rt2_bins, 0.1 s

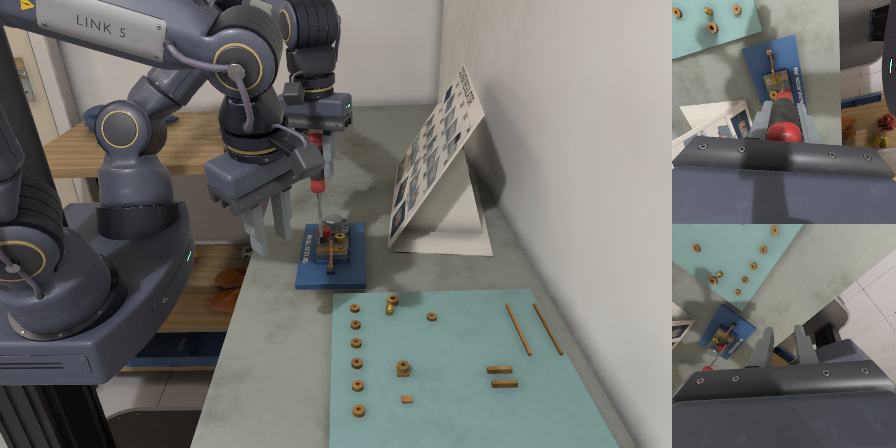R 397 -234 1053, -1 19 -98, -69 -71 -13, 26. L 438 18 1039, 0 0 -100, -95 32 0, 29. Base. Camera 498 -761 1350, -4 88 -47, 100 2 -4

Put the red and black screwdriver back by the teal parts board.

0 124 145 131 148 133 103 195 127 128 134 127 127 136 252 128 128 128
